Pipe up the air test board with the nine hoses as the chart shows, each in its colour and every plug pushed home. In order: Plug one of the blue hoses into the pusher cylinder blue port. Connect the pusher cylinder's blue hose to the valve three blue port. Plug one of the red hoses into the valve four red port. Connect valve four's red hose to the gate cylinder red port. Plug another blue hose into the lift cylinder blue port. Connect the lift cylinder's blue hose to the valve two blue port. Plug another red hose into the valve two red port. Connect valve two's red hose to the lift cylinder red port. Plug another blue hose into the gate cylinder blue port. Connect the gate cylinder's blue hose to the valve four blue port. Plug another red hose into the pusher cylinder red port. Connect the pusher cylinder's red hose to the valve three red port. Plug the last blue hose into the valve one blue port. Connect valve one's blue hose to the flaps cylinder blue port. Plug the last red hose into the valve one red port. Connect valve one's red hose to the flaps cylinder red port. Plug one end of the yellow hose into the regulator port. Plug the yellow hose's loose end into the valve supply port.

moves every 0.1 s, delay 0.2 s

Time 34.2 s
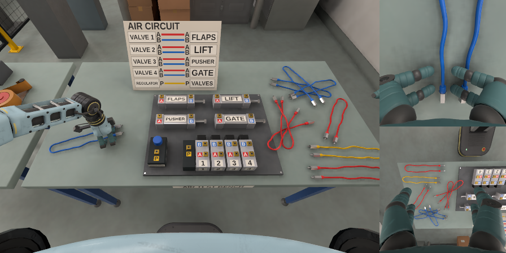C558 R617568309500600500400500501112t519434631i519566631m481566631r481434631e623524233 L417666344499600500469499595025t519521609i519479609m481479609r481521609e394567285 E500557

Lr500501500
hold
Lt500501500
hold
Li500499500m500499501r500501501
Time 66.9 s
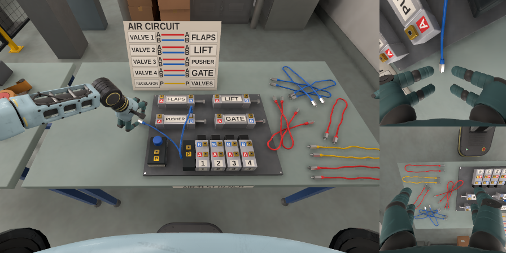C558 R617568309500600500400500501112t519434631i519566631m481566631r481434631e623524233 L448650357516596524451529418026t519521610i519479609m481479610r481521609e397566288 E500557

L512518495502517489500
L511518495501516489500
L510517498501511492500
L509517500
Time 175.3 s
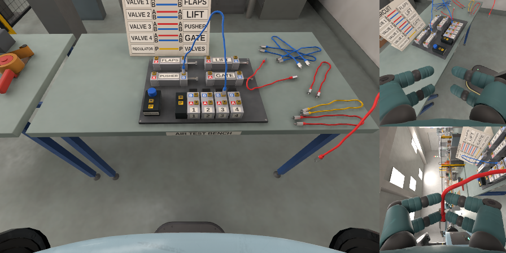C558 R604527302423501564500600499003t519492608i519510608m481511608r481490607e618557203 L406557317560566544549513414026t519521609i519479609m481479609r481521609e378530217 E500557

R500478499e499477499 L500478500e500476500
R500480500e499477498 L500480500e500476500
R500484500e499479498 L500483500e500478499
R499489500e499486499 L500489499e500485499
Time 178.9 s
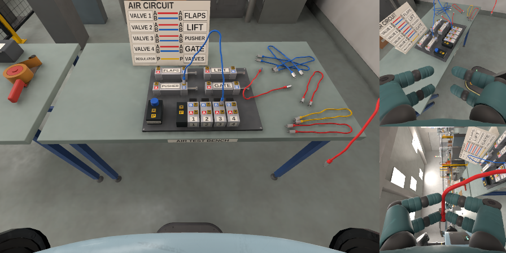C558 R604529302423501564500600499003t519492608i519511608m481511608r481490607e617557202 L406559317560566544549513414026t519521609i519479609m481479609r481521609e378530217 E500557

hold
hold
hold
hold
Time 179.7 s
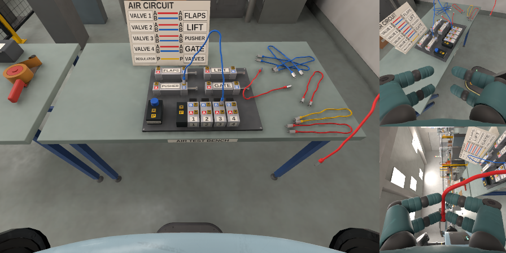C558 R604529302423501564500600499003t519492608i519511608m481511608r481490607e617557202 L406559317560566544549513414026t519521609i519479609m481479609r481521609e378530217 E500557

B502500500
B508499500
B518497500
B528496500
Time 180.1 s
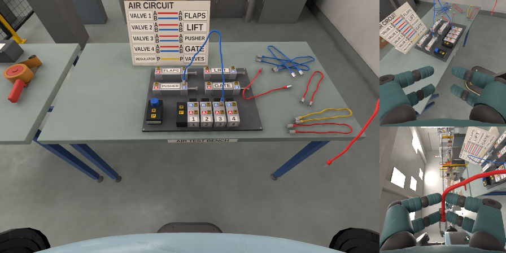C558 R604529302423501564500600499003t519492608i519511608m481511608r481490607e617557202 L406559317560566544549513414026t519521609i519479609m481479609r481521609e378530217 E500557

R501502507500500500500 B537494500
B545493500
B552492500
B556492500
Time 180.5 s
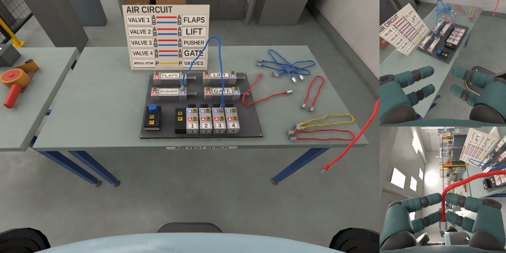C557 R604529303423501564500600499003t519492608i519511608m481511608r481490607e618557204 L406559318560566545549514414026t519521609i519479609m481479609r481521609e378530219 E500557

B559491500
B561491499
B561491499
B558491500
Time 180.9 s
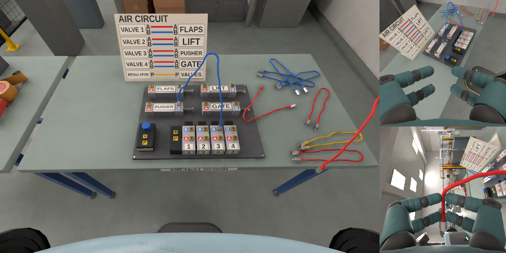C558 R604529302423500564500600499003t519492608i519511608m481511608r481490607e617557202 L406559317560566545549513414026t519521609i519479609m481479609r481521609e378530217 E500557

B554492500
B549493500
B543493500
B535494500
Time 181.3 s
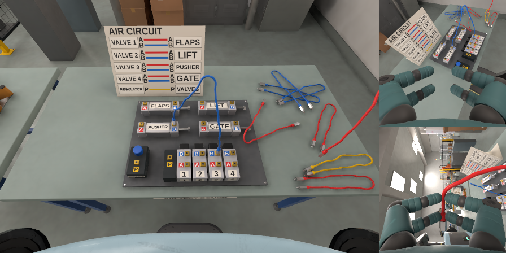C558 R604529302423501564500600499003t519492608i519511608m481511608r481490607e617557201 L406559317560566544549513414026t519521609i519479609m481479609r481521609e378530216 E500557

B526496500
B515498500
B506499500
hold
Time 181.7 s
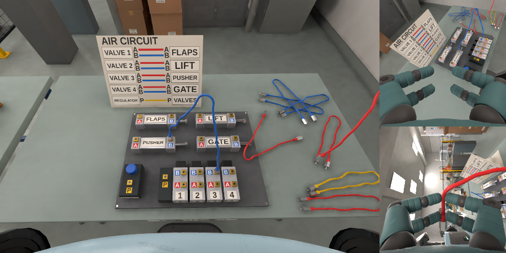C558 R604529302423501564500600499003t519492608i519511608m481511608r481490607e617557200 L406559316560566544549513414026t519521609i519479609m481479609r481521609e378530215 E500557

hold
hold
hold
hold
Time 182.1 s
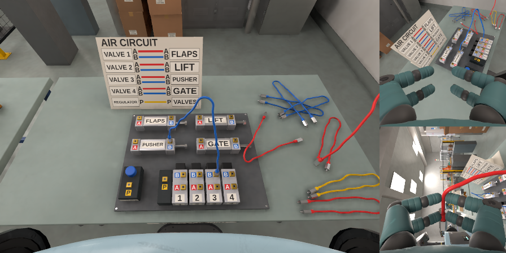C557 R604529302423500564500600500003t519492608i519511608m481511608r481490607e617557202 L406559317560566545549514414026t519521609i519479609m481479609r481521609e379530217 E500557

hold
hold
hold
hold
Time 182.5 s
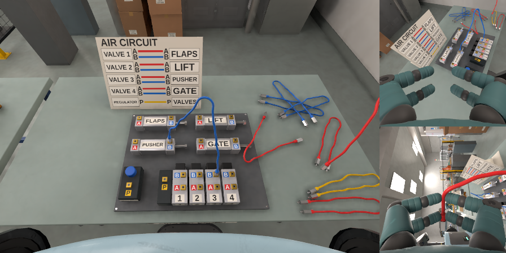C558 R604529302423501564500600499003t519492608i519511608m481511608r481490607e617557202 L406559317560566544549513414026t519521609i519479609m481479609r481521609e378530216 E500557

hold
hold
hold
hold
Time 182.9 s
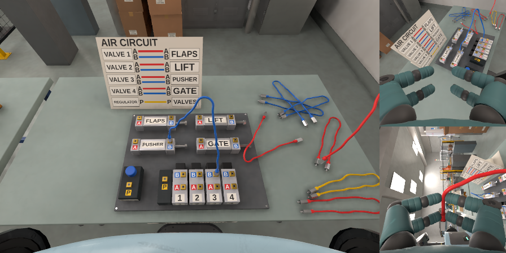C558 R604529302423501564500600499003t519492608i519511608m481511608r481490607e617557202 L406559317560566544549513414026t519521609i519479609m481479609r481521609e378530217 E500557

hold
hold
hold
hold
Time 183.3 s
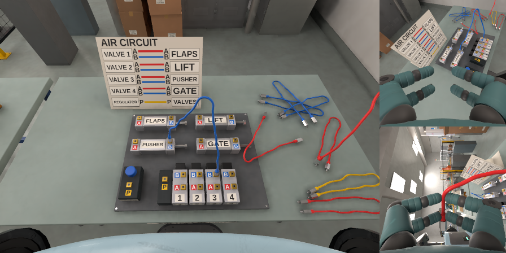C558 R604529302423501564500600499003t519492608i519511608m481511608r481490607e617557202 L406559317560566544549513414026t519521609i519479609m481479609r481521609e378530217 E500557

hold
hold
hold
hold
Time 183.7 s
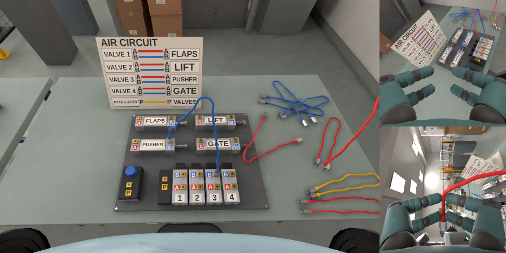C558 R604529302423501564500600499003t519492608i519511608m481511608r481490607e617557202 L406559317560566544549513414026t519521609i519479609m481479609r481521609e378530217 E500557

hold
hold
hold
hold
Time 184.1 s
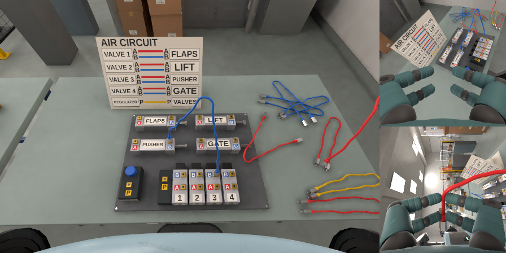C558 R604529302423501564500600499003t519492608i519511608m481511608r481490607e617557202 L406559317560566544549513414026t519521609i519479609m481479609r481521609e378530217 E500557

hold
hold
hold
hold
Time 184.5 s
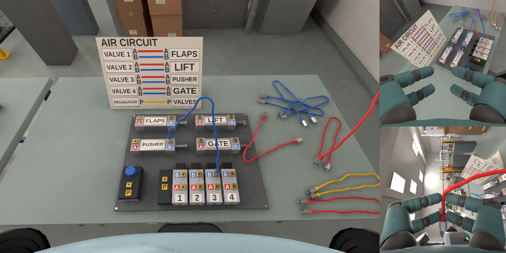C558 R604529302423501564500600499003t519492608i519511608m481511608r481490607e617557202 L406559317560566544549513414026t519521609i519479609m481479609r481521609e378530217 E500557

hold
hold
hold
hold
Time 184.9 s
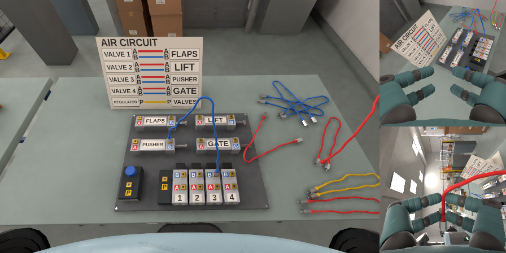C558 R604529302423501564500600499003t519492608i519511608m481511608r481490607e617557202 L406559317560566544549513414026t519521609i519479609m481479609r481521609e378530217 E500557

hold
hold
hold
hold
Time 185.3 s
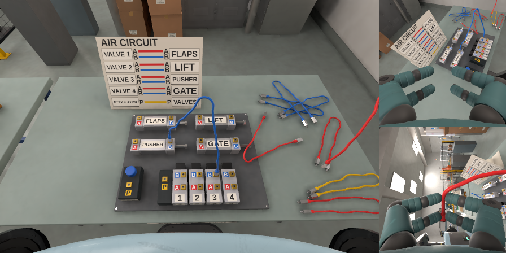C558 R604529302423501564500600499003t519492608i519511608m481511608r481490607e617557202 L406559317560566544549513414026t519521609i519479609m481479609r481521609e378530217 E500557

hold
hold
hold
hold
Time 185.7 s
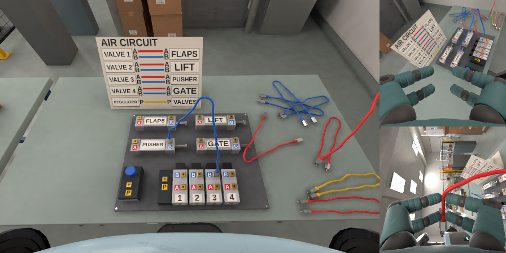C558 R604529302423501564500600499003t519492608i519511608m481511608r481490607e617557202 L406559317560566544549513414026t519521609i519479609m481479609r481521609e378530217 E500557

hold
hold
hold
hold
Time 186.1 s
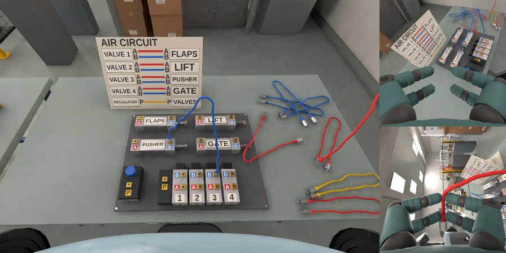C558 R604529302423501564500600499003t519492608i519511608m481511608r481490607e617557202 L406559317560566544549513414026t519521609i519479609m481479609r481521609e378530217 E500557

hold
hold
hold
hold
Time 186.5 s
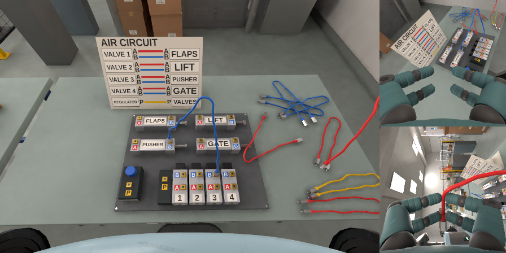C558 R604529302423501564500600499003t519492608i519511608m481511608r481490607e617557202 L406559317560566544549513414026t519521609i519479609m481479609r481521609e378530217 E500557

hold
hold
hold
hold
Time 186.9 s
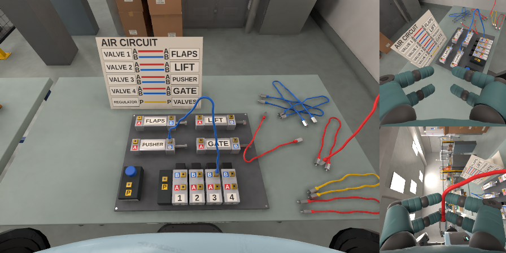C558 R604529302423501564500600499003t519492608i519511608m481511608r481490607e617557202 L406559317560566544549513414026t519521609i519479609m481479609r481521609e378530217 E500557

hold
hold
hold
hold
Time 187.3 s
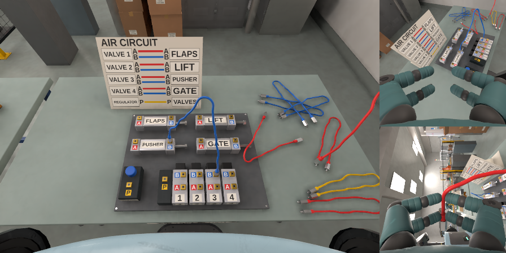C558 R604529302423501564500600499003t519492608i519511608m481511608r481490607e617557202 L406559317560566544549513414026t519521609i519479609m481479609r481521609e378530217 E500557

hold
hold
hold
hold
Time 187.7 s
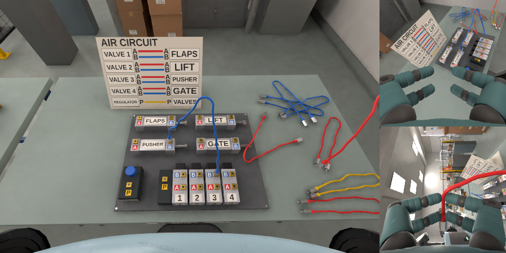C558 R604529302423501564500600499003t519492608i519511608m481511608r481490607e617557202 L406559317560566544549513414026t519521609i519479609m481479609r481521609e378530217 E500557

hold
hold
hold
hold
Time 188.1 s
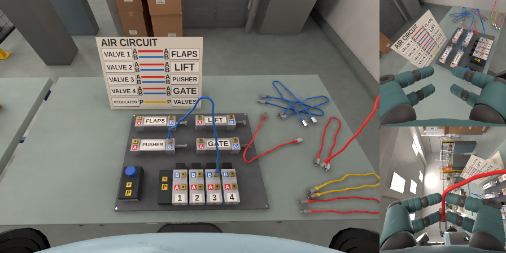C558 R604529302423501564500600499003t519492608i519511608m481511608r481490607e617557202 L406559317560566544549513414026t519521609i519479609m481479609r481521609e378530217 E500557

hold
hold
hold
hold
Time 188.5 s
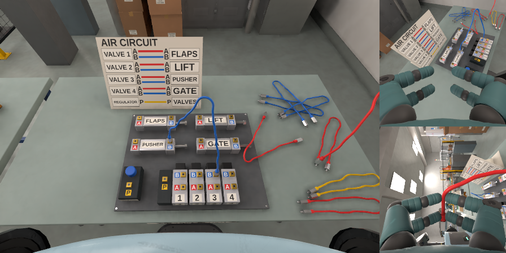C558 R604529302423501564500600499003t519492608i519511608m481511608r481490607e617557202 L406559317560566544549513414026t519521609i519479609m481479609r481521609e378530217 E500557

hold
hold
hold
hold
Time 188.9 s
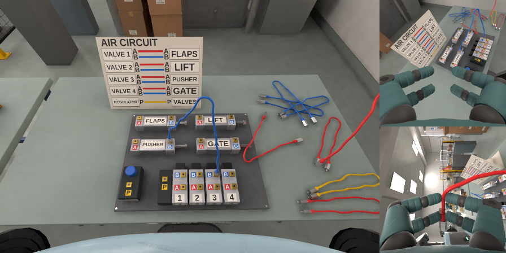C558 R604529302423501564500600499003t519492608i519511608m481511608r481490607e617557202 L406559317560566544549513414026t519521609i519479609m481479609r481521609e378530217 E500557

hold
hold
hold
hold
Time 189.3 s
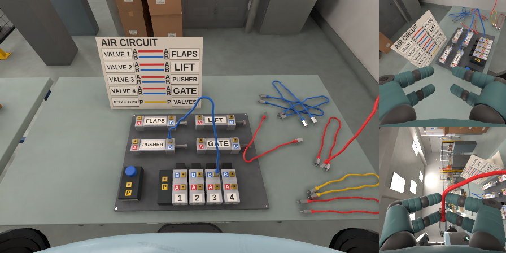C558 R604529302423501564500600499003t519492608i519511608m481511608r481490607e617557202 L406559317560566544549513414026t519521609i519479609m481479609r481521609e378530217 E500557

hold
hold
hold
hold
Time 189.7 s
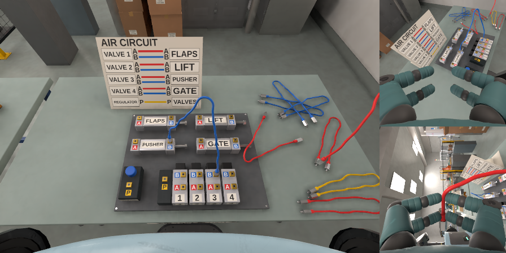C558 R604529302423501564500600499003t519492608i519511608m481511608r481490607e617557202 L406559317560566544549513414026t519521609i519479609m481479609r481521609e378530217 E500557

hold
hold
hold
hold
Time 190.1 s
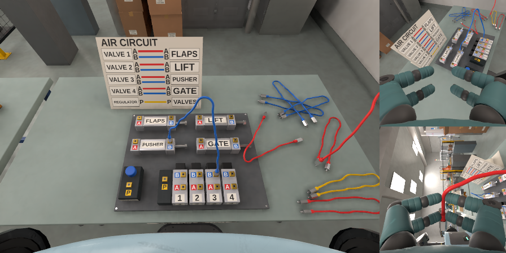C558 R604529302423501564500600499003t519492608i519511608m481511608r481490607e617557202 L406559317560566544549513414026t519521609i519479609m481479609r481521609e378530217 E500557

hold
hold
hold
hold
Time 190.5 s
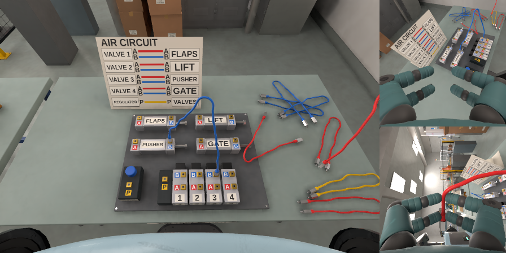C558 R604529302423501564500600499003t519492608i519511608m481511608r481490607e617557202 L406559317560566544549513414026t519521609i519479609m481479609r481521609e378530217 E500557

hold
hold
hold
hold
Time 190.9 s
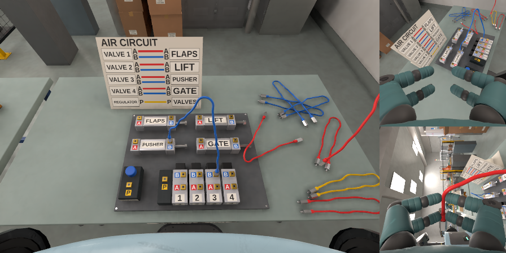C558 R604529302423501564500600499003t519492608i519511608m481511608r481490607e617557202 L406559317560566544549513414026t519521609i519479609m481479609r481521609e378530217 E500557

hold
hold
hold
hold
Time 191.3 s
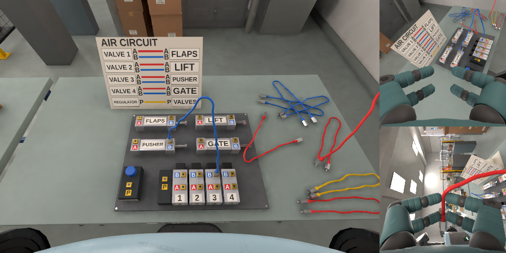C558 R604529302423501564500600499003t519492608i519511608m481511608r481490607e617557202 L406559317560566544549513414026t519521609i519479609m481479609r481521609e378530217 E500557

hold
hold
hold
hold
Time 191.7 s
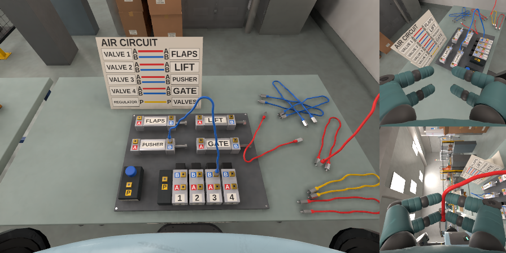C558 R604529302423501564500600499003t519492608i519511608m481511608r481490607e617557202 L406559317560566544549513414026t519521609i519479609m481479609r481521609e378530217 E500557

hold
hold
hold
hold
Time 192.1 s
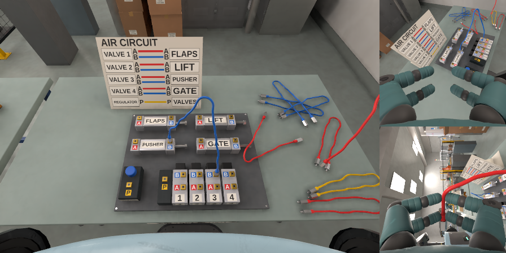C558 R604529302423501564500600499003t519492608i519511608m481511608r481490607e617557202 L406559317560566544549513414026t519521609i519479609m481479609r481521609e378530217 E500557

hold
hold
hold
hold
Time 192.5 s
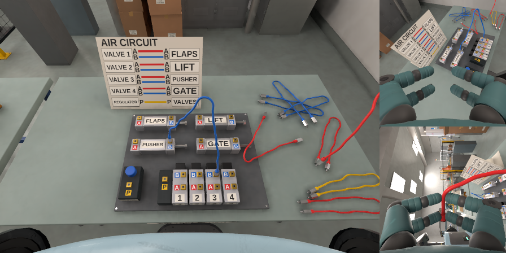C558 R604529302423501564500600499003t519492608i519511608m481511608r481490607e617557202 L406559317560566544549513414026t519521609i519479609m481479609r481521609e378530217 E500557

hold
hold
hold
hold
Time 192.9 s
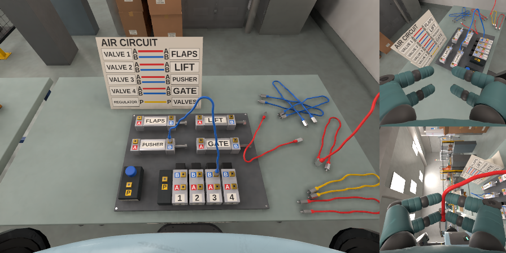C558 R604529302423501564500600499003t519492608i519511608m481511608r481490607e617557202 L406559317560566544549513414026t519521609i519479609m481479609r481521609e378530217 E500557

hold
hold
hold
hold
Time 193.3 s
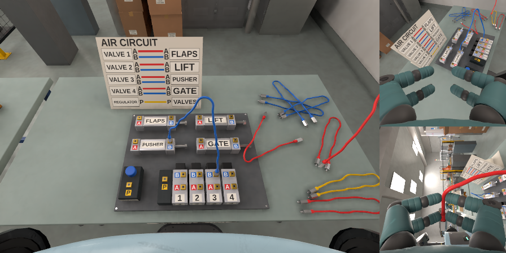C558 R604529302423501564500600499003t519492608i519511608m481511608r481490607e617557202 L406559317560566544549513414026t519521609i519479609m481479609r481521609e378530217 E500557

hold
hold
hold
hold
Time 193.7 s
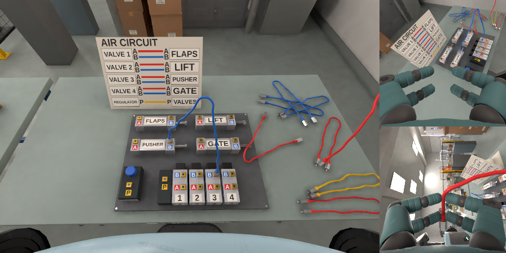C558 R604529302423501564500600499003t519492608i519511608m481511608r481490607e617557202 L406559317560566544549513414026t519521609i519479609m481479609r481521609e378530217 E500557

hold
hold
hold
hold
